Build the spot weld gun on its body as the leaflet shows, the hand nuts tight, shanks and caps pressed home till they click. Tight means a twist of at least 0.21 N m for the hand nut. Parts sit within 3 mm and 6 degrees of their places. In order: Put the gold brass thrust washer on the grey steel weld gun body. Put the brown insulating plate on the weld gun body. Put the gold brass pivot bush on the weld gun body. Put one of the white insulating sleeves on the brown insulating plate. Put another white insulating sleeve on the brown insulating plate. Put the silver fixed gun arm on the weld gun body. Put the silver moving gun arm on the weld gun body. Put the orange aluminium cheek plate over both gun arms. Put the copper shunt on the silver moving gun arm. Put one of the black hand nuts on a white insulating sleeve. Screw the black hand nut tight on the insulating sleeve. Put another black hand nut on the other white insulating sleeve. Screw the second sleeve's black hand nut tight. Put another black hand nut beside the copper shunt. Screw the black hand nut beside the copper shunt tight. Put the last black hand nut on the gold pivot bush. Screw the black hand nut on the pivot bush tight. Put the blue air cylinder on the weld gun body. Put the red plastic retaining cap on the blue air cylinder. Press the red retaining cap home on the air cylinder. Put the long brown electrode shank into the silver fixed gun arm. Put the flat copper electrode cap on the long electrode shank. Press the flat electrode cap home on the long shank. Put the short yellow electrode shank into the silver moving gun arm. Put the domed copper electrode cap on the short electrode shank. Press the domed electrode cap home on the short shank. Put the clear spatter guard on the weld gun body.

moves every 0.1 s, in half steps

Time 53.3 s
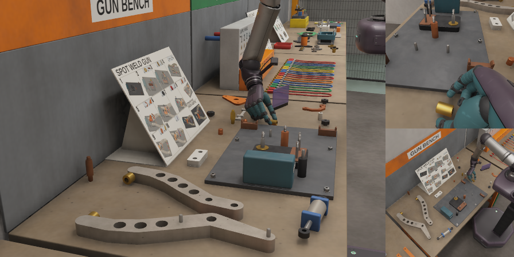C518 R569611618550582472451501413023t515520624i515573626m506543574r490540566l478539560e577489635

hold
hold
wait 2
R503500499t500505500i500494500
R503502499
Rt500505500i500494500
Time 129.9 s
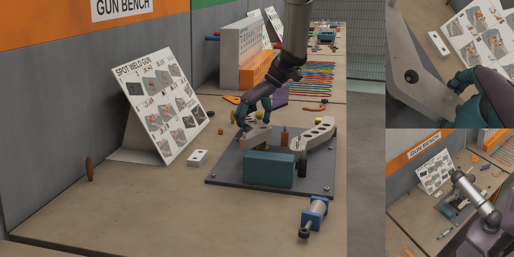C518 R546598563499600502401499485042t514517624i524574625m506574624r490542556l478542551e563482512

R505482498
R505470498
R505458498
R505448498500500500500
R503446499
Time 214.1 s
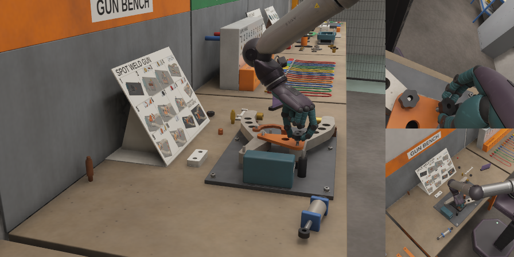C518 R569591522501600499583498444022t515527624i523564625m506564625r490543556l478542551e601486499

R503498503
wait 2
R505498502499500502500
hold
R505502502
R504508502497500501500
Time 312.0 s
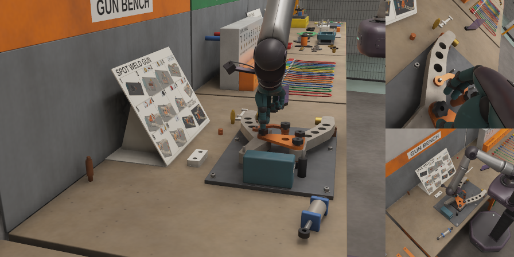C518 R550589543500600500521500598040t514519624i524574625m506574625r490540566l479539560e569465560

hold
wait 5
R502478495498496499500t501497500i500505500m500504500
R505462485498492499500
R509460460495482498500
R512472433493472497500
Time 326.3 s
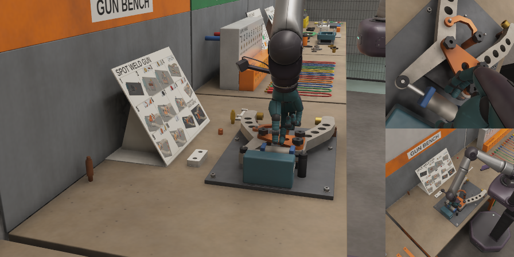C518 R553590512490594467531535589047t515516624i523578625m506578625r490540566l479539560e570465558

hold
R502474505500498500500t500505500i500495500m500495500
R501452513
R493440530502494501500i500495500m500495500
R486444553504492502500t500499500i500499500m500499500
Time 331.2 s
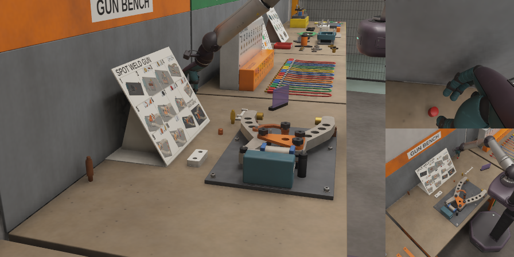C518 R499601681500600500434500575033t515523625i523570626m506571625r490540566l478539560e585495638

R502516496
R502532496
R502540496500502500500
R502536496
R502538496
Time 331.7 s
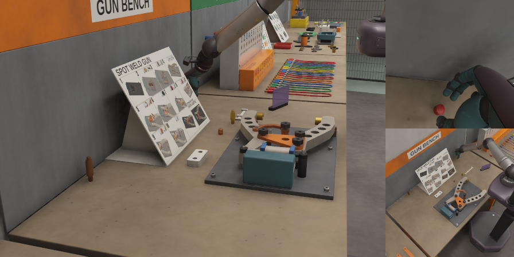C518 R499607680500600500434500575033t515523625i523570626m506571625r490540566l478539560e584500637

R503538499
R503530499
hold
hold
hold
hold
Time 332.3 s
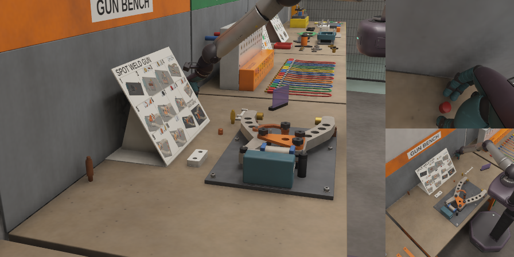C518 R499612680500600500435500576033t515523625i523570626m506571625r490540566l478539560e584505637

R501500498t500506500i500494500m500495500
hold
Ri500494500m500495500
R503500497t500505500i500494500m500495500
Rt500504500i500494500m500495500
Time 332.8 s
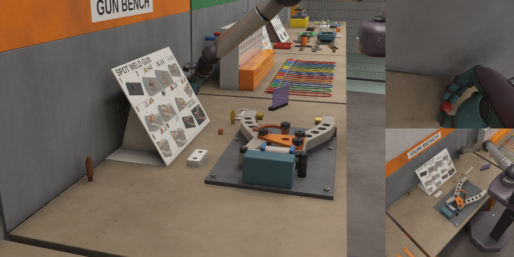C518 R498612680500600500435500576018t515530625i524562626m506564625r490540566l478539560e584505636

Rt500504500i500494500m500495500
R503498499t500505500i500494500m500495500
Rt500503500i500497500m500495500
Rt500502499m500499500
Rt500507497i499496498m500498498r500500499l501500499
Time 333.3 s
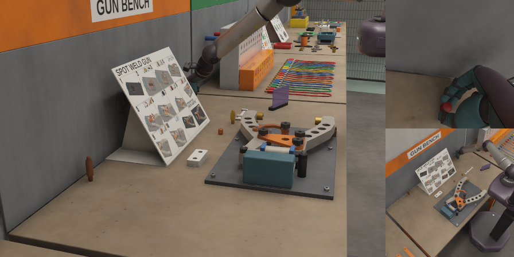C518 R499612680500600500435500576012t515532625i524558626m506560626r490540566l478539560e584505636

Rt501513496i499493497m500496497r500500497l501500497
Rt501516495i499492497m499494497
Rr500500497l501500497
Rt502514496r500500497l501500497
R503494499m500492497r500500497
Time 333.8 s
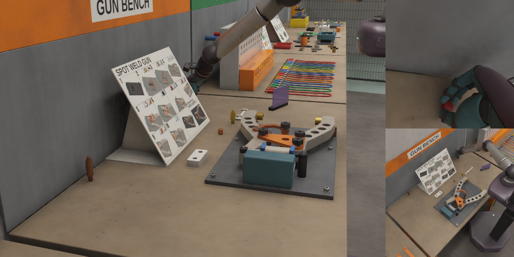C518 R499612680500600500435500576008t515535624i524555625m506560625r490540562l480539556e584505637

R503470499r500500497l500500498e500472500
R504442495500498500500r500500497l500500498
R508418482499494502500
R517412462500486500500t501513496r500501497l500501498
R528426431500476500500
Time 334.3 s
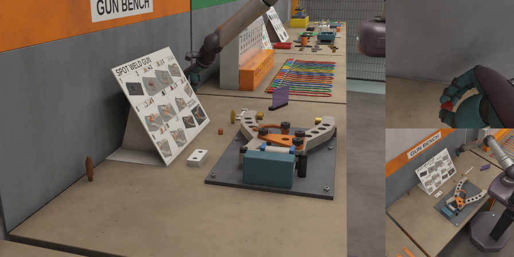C518 R499602678500600500432500574008t516535624i524556625m506560625r491540559l479539553e585493637

R539446408500468500500e496384470
R546468391500464500500e484396452
R550482387498464499500r499501499l500501499e501420472
R554490382499462497500e532446512
R559490375498458499500e555466544
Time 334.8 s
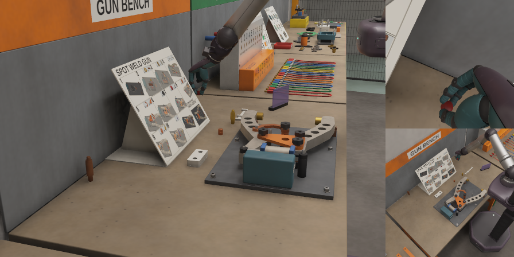C518 R507595658500600501417500556008t516535624i524556625m506560625r490541557l479541551e585473633

R558488368498454499500r500502499l500501499e562476552
R556486363497452501500
R552484361499452502500
R552486361499452502500
R554486362500452500500
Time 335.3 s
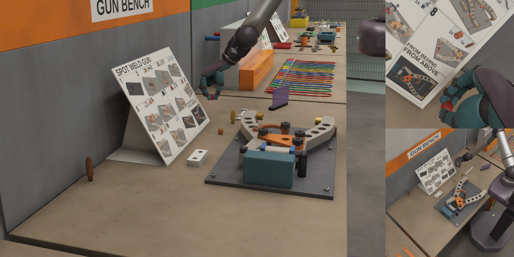C518 R518592631500600500404500527008t516535624i524555625m506560625r490543556l478542551e597470642

R554486362498452499500e519496513
R555486360498452499500
R556488363498452499500
R556488363500452500500
R556488363500452500500
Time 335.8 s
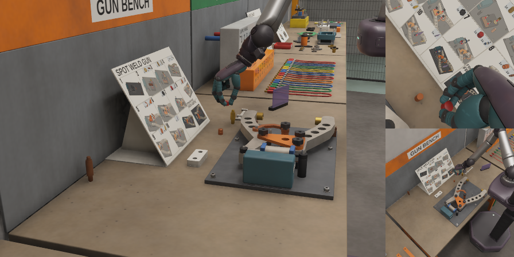C518 R530590601500600500400500491008t516535624i524555625m506560625r490543556l478542551e599469643

R557486361498452499500
R557486361498454499500e476502481
R556488363498454499500e469502476
R558488364500454500500
R556488363499452502500
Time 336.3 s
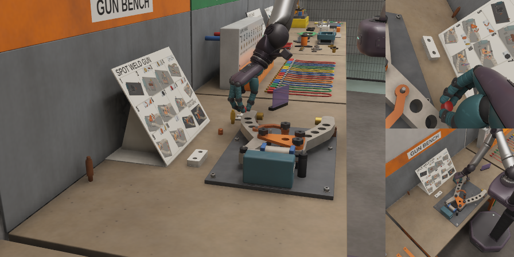C518 R541588573500600500409500459008t516535624i524555625m506560625r490543556l478542551e593469639

R556488363500452500500
R556488363498452499500
R556486363498452499500
R558486364498454499500e445498427
R559486362500454500500
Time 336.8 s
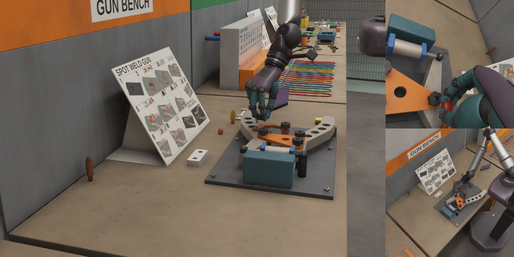C518 R552585546500600500427500432008t516535624i524555625m506560625r490543556l478542551e582467626

R558488364500452500500
R558488364500452500500
R555488365498452499500
R557486366498454499500
R552492377497458501500
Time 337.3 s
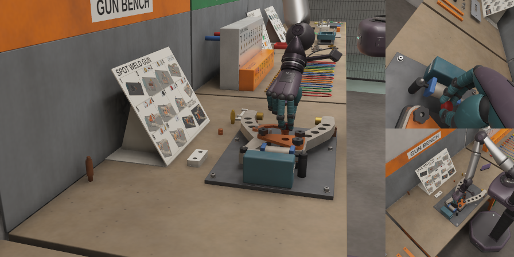C518 R562583521501600500450500413008t516535624i524555625m506560625r490543556l478542551e572465605

R547502394499464502500t500513496i498494498m500492496
R535518421500472500500e474524430
R524536451500482500500e475546458
R514540473e478552486
R507530490e485538494
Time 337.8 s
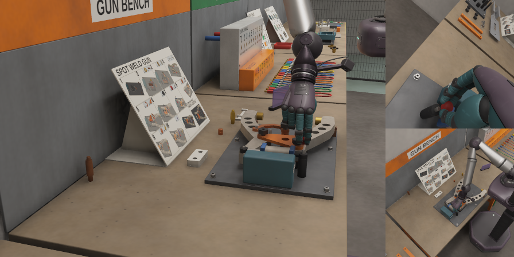C518 R568588505501600500467500406008t515534624i524555625m506559625r490543556l478542551e567469591

hold
hold
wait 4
R504498502
R503498503
hold
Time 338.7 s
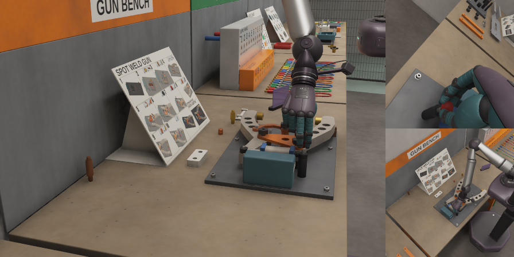C518 R569589505500600500467500406008t515534624i524555625m506559625r490543556l478542551e566472591

hold
hold
R505500502
R508504501498500499500
R508506501
R506508501
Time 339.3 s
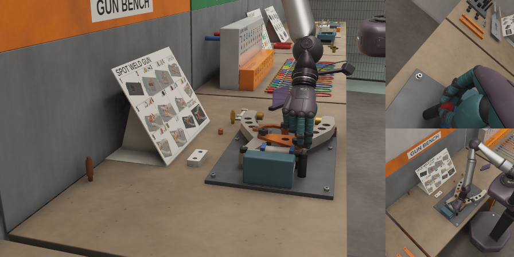C518 R569590505501600500467500406008t515534624i524555625m506559625r490543556l478542551e566473591

R504512502
R502516501
hold
hold
R504502502
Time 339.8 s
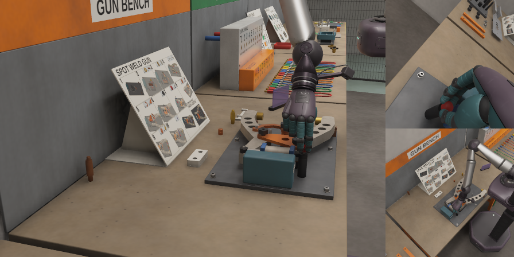C518 R569592505501600499467500406008t515534624i524555625m506559625r490543556l478542551e565476592

hold
hold
hold
R502504501t501522492i498491497m499489495r500500501l500500501
R504508502t503531486i497486494m499484492
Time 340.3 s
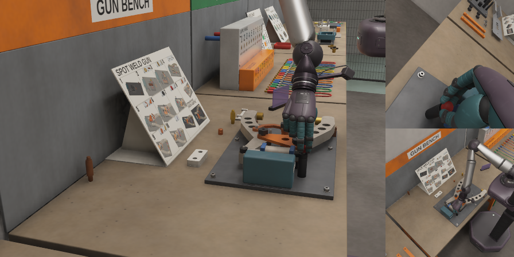C518 R569593505501600499467499406008t515535624i524555625m506559625r490543556l478542551e565476592

R502512501t503531485
R502512501t503532485i497486494m499482491r500500499
R502512501t503531485
R502514501l501500499
Rt501529486i497492496m503482490
